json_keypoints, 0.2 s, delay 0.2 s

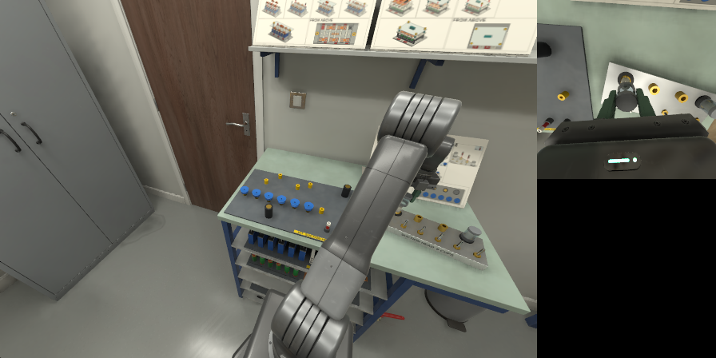R 616 -268 996, 0 0 -100, 16 -99 0, 34. Base. Camera -87 29 1533, 73 28 -63, 36 -93 0
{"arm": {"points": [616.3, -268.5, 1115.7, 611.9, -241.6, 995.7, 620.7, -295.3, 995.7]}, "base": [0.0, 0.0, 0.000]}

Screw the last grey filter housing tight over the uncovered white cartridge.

{"arm": {"points": [617.1, -266.2, 1115.8, 613.5, -243.7, 995.8, 620.8, -288.4, 995.8]}}
